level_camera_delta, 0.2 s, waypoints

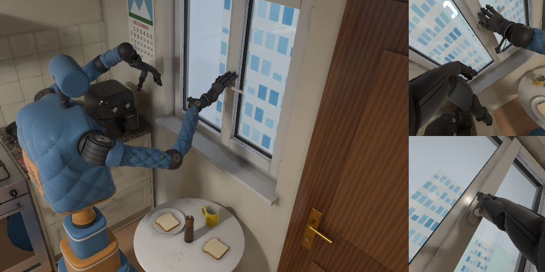R 147 793 1626, 65 46 60, 36 -89 29, 28, tips 58 103 74, 33 143 96, 6 152 102, -22 144 97. L -235 742 1554, 0 100 0, -75 0 -66, 96, tips 17 13 122, 29 -106 123, 6 -107 125, -18 -107 121. Camera 2221, 3 55 83, 100 -5 0

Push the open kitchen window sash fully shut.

R503500503500500500501i500500499m500500500r500500500 L500500500500500500500
